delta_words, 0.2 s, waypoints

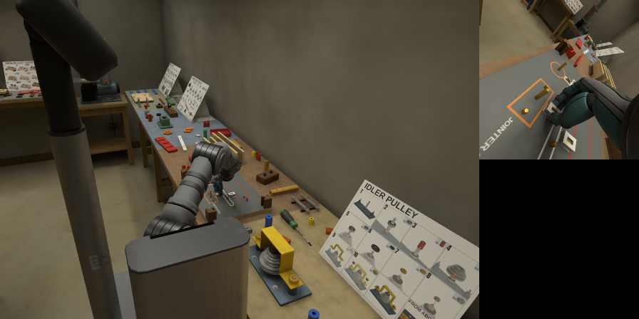R -79 728 1217, 0 100 1, -44 -1 90, 14, tips 13 23 104, 18 49 106, 4 50 105. Base. Camera 765, 1 42 91, 100 -2 0

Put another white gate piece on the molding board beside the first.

R near 1 tipaway 0 close 14t500500500i500500500 B499500500
